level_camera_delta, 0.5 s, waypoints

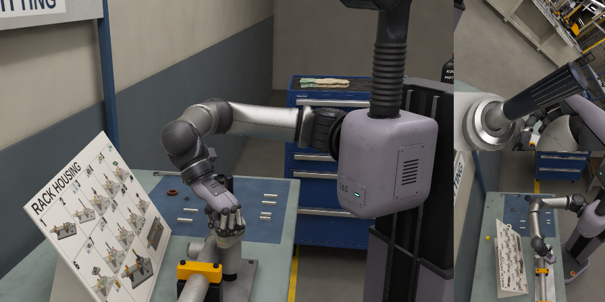R -8 436 808, 0 100 0, 77 0 -64, 2, tips 15 28 90, 16 47 90, 5 38 54, -8 36 48. Base. Camera 572, 0 31 95, 100 1 0

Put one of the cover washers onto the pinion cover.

R500500500500500500513t499493501i498511501m500499504r500499504 B500500500
